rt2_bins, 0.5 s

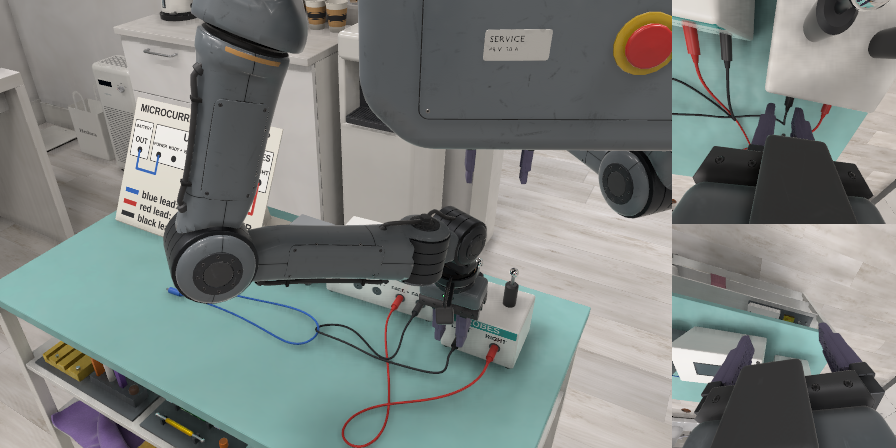R 501 -65 974, 0 0 -100, 0 -100 0, 94. L 177 35 853, 8 -4 -100, -38 -92 0, 26. Base. Camera -560 128 1549, 83 10 -55, 10 -99 -4

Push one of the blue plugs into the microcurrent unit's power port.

0 128 128 128 128 128 128 0 127 202 154 129 129 193 185 128 128 128
